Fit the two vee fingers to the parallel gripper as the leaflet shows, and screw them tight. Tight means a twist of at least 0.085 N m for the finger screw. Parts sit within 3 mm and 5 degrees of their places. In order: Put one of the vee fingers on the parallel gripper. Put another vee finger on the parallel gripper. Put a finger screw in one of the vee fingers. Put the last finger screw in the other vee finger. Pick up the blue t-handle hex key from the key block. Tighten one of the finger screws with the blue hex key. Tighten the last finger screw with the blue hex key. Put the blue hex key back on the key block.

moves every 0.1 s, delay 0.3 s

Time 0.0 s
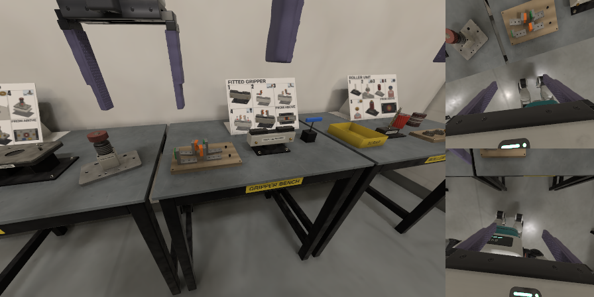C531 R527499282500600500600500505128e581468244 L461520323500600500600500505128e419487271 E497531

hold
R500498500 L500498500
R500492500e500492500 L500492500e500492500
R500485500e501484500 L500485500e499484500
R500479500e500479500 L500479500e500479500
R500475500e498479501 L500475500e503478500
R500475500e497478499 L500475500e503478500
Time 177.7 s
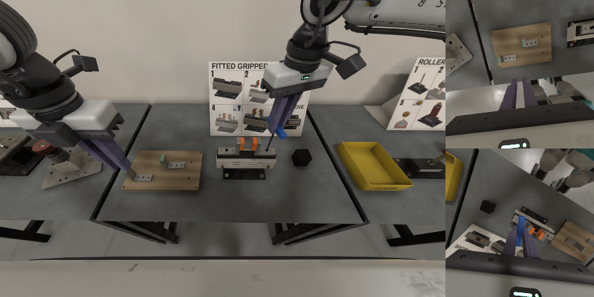C552 R537574328500600500401500485015e601506287 L437578298499600500600501498016e372527265 E500552

R500502500499548501500
R500502500499548501500
R500502500499548500500
R499501499500548500500e495489497
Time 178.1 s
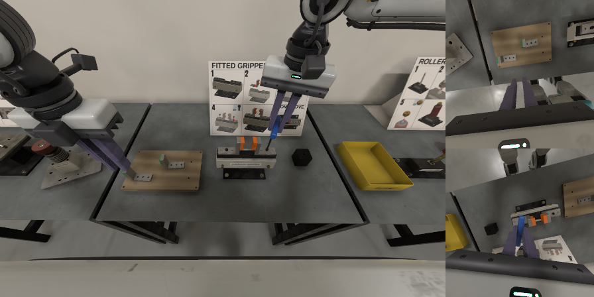C552 R537574327500600501416500554015e600502286 L437578298499600500600501498016e372526265 E500552

R499501499500548500500
R500501500500546500500
R500501500499538501500
R500501500499527501500
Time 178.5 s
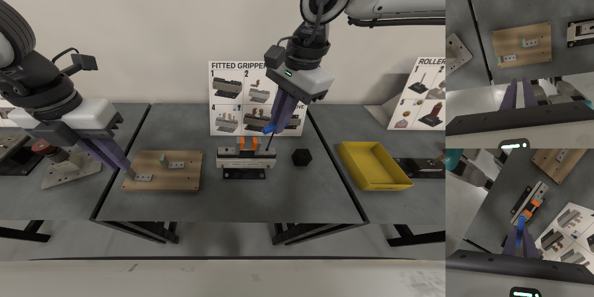C552 R537574327500600501473500596015e598498284 L437578298499600500600501498016e372526265 E500552

R499501500500514500500
R499501500500505500500
hold
hold
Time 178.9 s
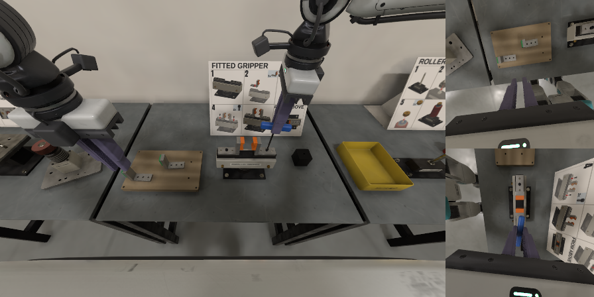C552 R537574327500600500520500598015e598496284 L437578298499600500600501498016e372526265 E500552

R500500500
R500498500
R500496500
R500495500
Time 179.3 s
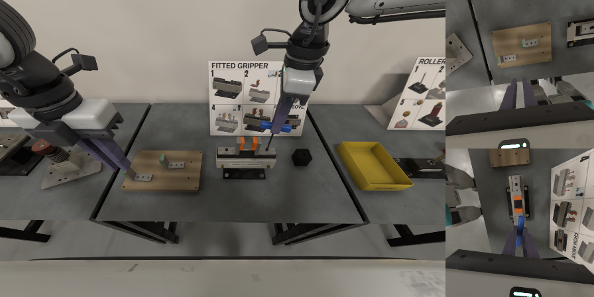C552 R537574327500600500525500597015e597496284 L437578298499600500600501498016e372526265 E500552

hold
R500499500500498500500
R500500500500488500500
R500500500500476500500
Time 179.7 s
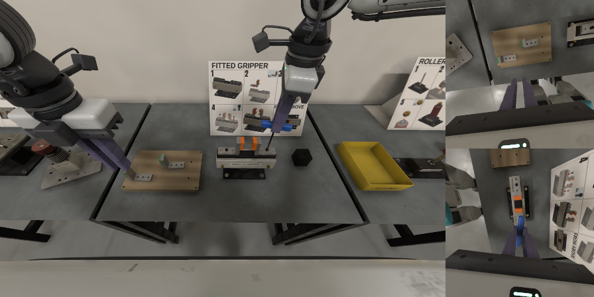C552 R537573327500600500524500597015e598495283 L437578298499600500600501498016e372526265 E500552

R500500500500462500500e501505502
R500500500500451499500
R500500500500446500500
R500500500500445500500
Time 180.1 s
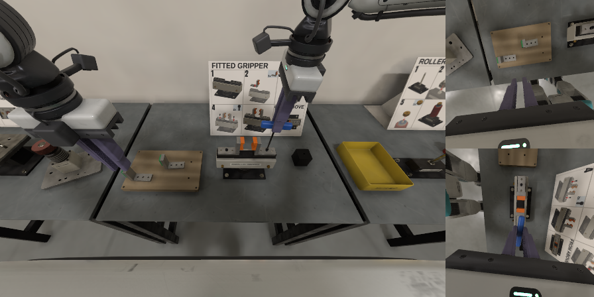C552 R537573327500600500499500600015e598497284 L437578298499600500600501498016e372527265 E500552

R500500500501445500500
R500500499501445500500
R500500500500445500500e502507503
R500500500500445500500
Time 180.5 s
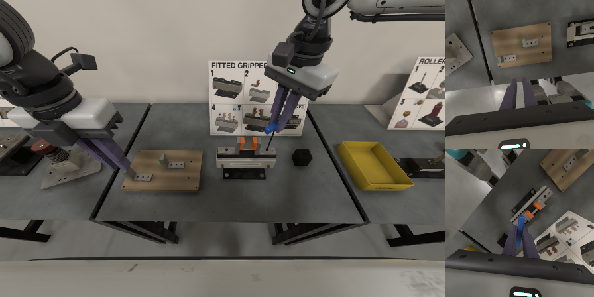C552 R537573327500600500434500575015e600500285 L437578298499600500600501498016e372526265 E500552

R500500500500445500500
R500500500500445500500
R500500501500445500500e500506502
R500500500500445500500
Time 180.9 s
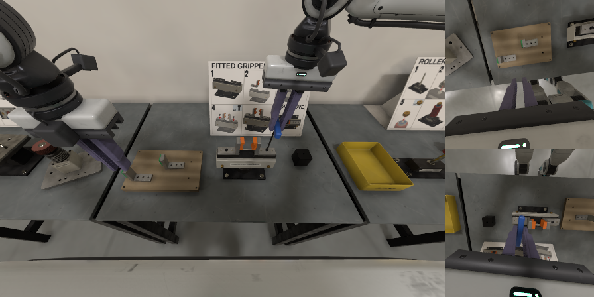C552 R537573327500600500400500502015e601505287 L437578298499600500600501498016e372526265 E500552

R500499499500445499500
R500500499500445499500
R500501500500445500500
R500500500500445500500e501505502
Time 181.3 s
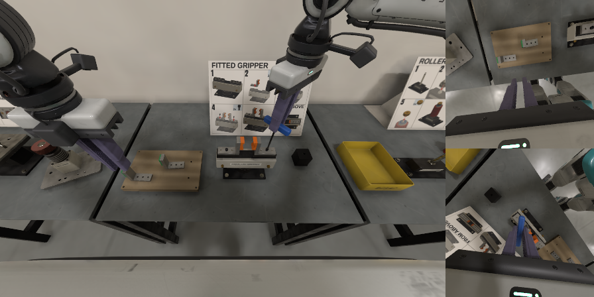C552 R537572327500600500431500427015e602508288 L437578298499600500600501498016e372526265 E500552

R500499500500445500500
R500500500500445500500
R500501500500445500500
R500500500500445499500e499504502
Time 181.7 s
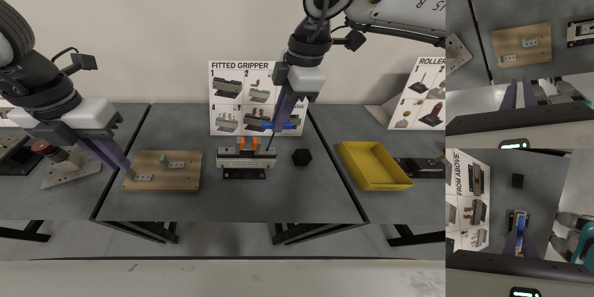C552 R537573327500600501518501402015e602512289 L437578298499600500600501498016e372526265 E500552

R500499500500445499500
R500499500500445500500
R500500500500445500500
R500500500500447499500e499504501
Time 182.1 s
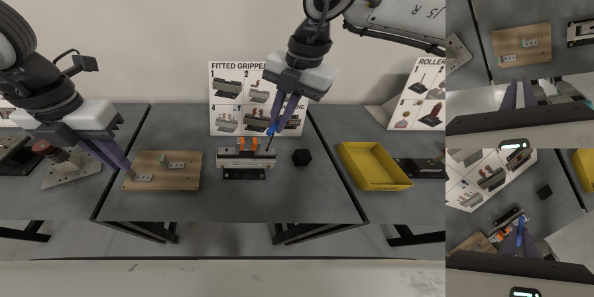C552 R537573327500600501579501438015e602515290 L437578298499600500600501498016e372527265 E500552

R500500500500457499500
R500500500500469500500
R500500500500483500500
R500500500
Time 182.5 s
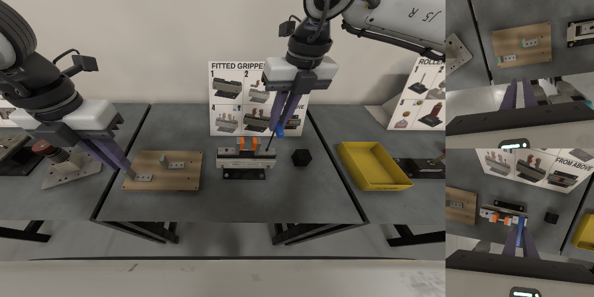C552 R537572326500600500597500524015e602517290 L437578298499600500600501498016e372526265 E500552

hold
R500500500500500500500
R500500500
hold
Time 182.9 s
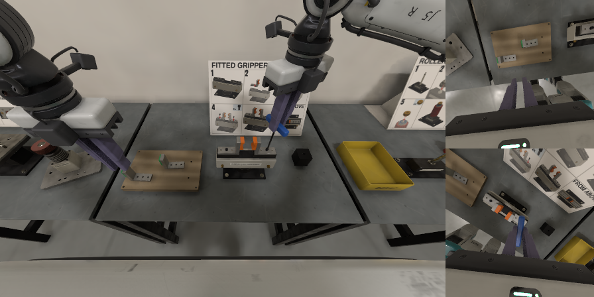C552 R537572327500600500590500544015e602517291 L437577298499600500600501498016e372526265 E500552

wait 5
R500501500
R500502500
R500503500
R500503500
R500503500
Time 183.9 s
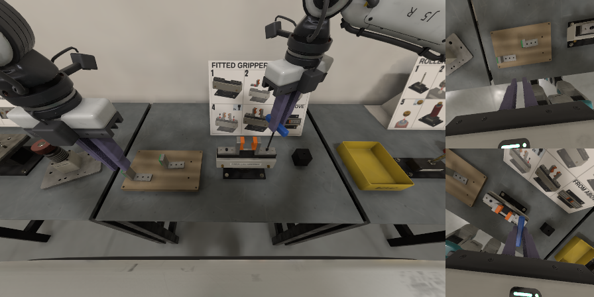C552 R537573327500600500590500544015e602518291 L437578298499600500600501498016e372526265 E500552

hold
hold
R500501500500510500500
R500501500500521500500
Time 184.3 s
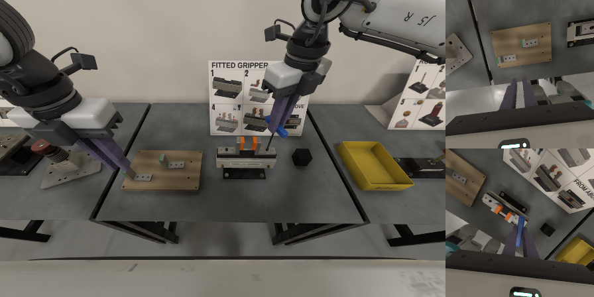C552 R537574327500600500590500544015e602518291 L437578298499600500600501498016e372526265 E500552

R500501500500533500500e500495499
R500501500500543500500
R500501500500547500500
R500501500500547501500
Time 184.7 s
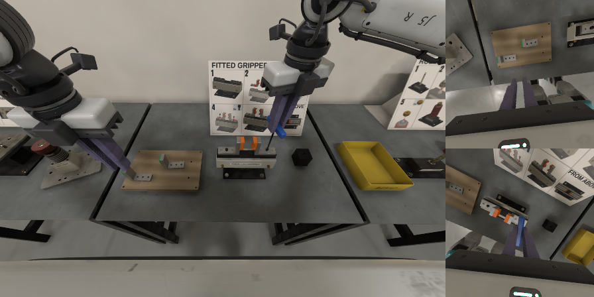C552 R537574327500600501597500524015e602518291 L437578298499600500600501498016e372526265 E500552

R500501500500548501500e501494498
R500501500500548500500
R500501500500547500500
R500501500500548500500
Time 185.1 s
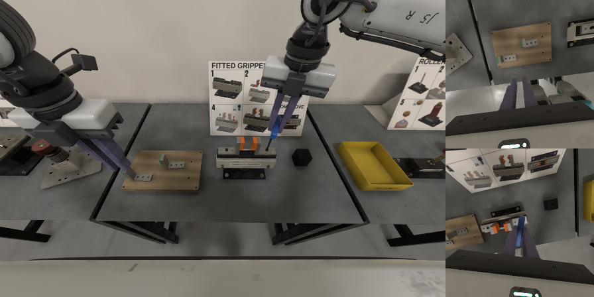C552 R537574327500600501585501447015e602515290 L437578298499600500600501498016e372526265 E500552

R500501500500548501500e500494498
R500501500500547501500
R500501500500547500500
R500501500499548500500
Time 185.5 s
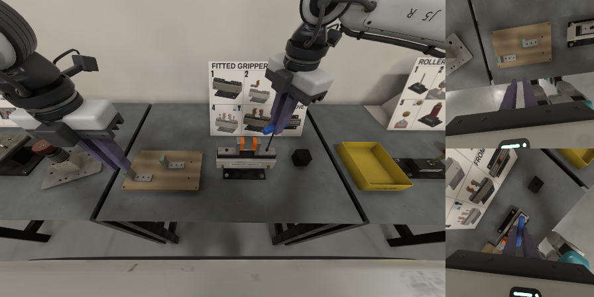C552 R537574327500600501537501407015e602514290 L437578298499600500600501498016e372527265 E500552

R500501500499548500500e499493498
R500501500500548500500
R500501500500548500500
R500501500500547500500
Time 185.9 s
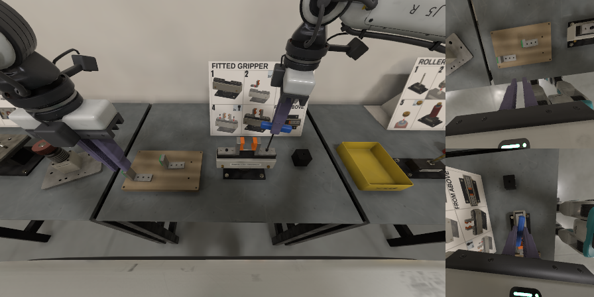C552 R537574327500600500467500406015e602512289 L437578298499600500600501498016e372527265 E500552

R500501500500547500500e499492497
R500501500500548500500
R500501500500548500500
R500501500500547500500
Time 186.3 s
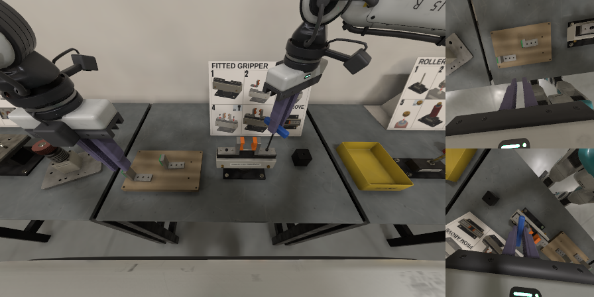C552 R537574327500600500413500451015e601509288 L437578298499600500600501498016e372526265 E500552

R500501499500547500500
R500500499500548500500e498490497
R500500500500548500500
R500500500499548500500
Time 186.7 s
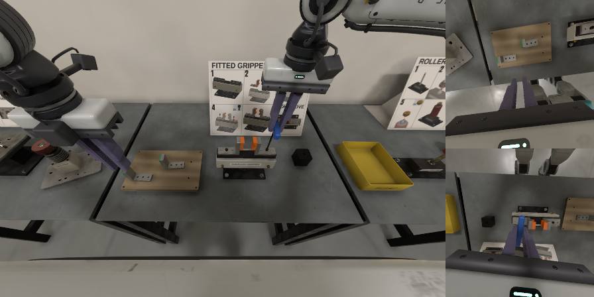C552 R537574327500600500404500530015e601505287 L437578298499600500600501498016e372526265 E500552

R500500500499548501500
R500500499500547500500
R499500499500547500500e496489496
R499500500500546500500
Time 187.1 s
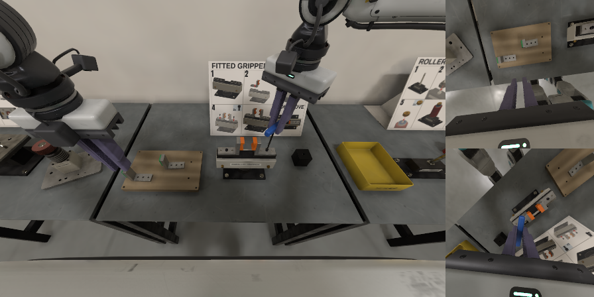C552 R538574327500600500448500586015e600502286 L437578298499600500600501498016e372527265 E500552

R500500500499538500500
R500500500499527501500
R500500500500514501500
hold
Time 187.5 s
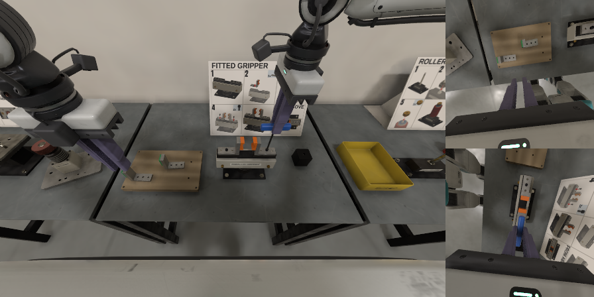C552 R537574327500600500511500599015e598497284 L437578298499600500600501498016e372526265 E500552

R500500500500501500500
hold
hold
R500498500
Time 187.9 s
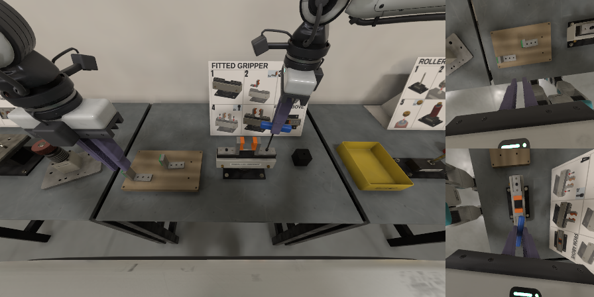C552 R537574327500600500524500597015e598497284 L437578298499600500600501498016e372526265 E500552

R499497500
R499495500
R500494499
hold
R500500500500498500500
R500500501500488500500
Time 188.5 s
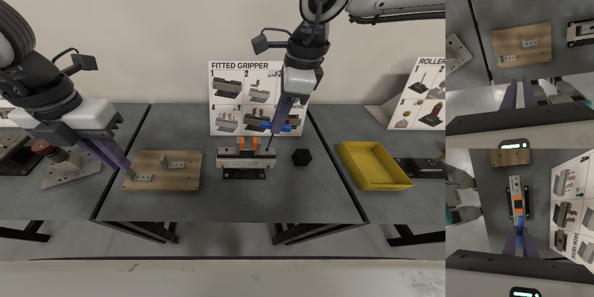C552 R537573327500600500524500597015e598496284 L437578298499600500600501498016e372526265 E500552

R500500500500476500500
R500500500500462500500
R500501500500451500500
R500500500500447500500e502508503
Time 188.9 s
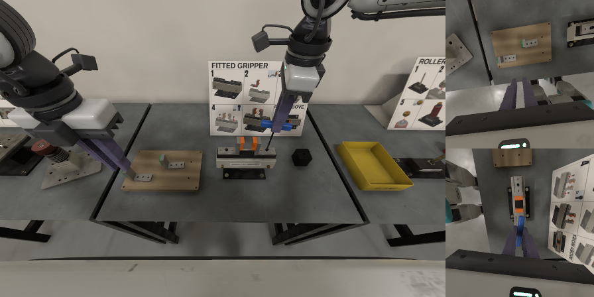C552 R537573327500600500517500599015e598497284 L437578298499600500600501498016e372526265 E500552

R500500500500445500500
R500500500501445499500
R500500500501445500500
R500500500500445500500
